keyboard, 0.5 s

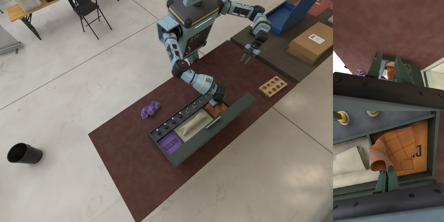R 280 1128 593, 0 100 0, 80 0 61, 3. L 545 1022 943, -39 87 -30, 61 0 -80, 30. Base. Camera 2036, -8 89 45, 100 9 0

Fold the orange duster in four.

R> d26 w21 x3 B 1 -34 0.0
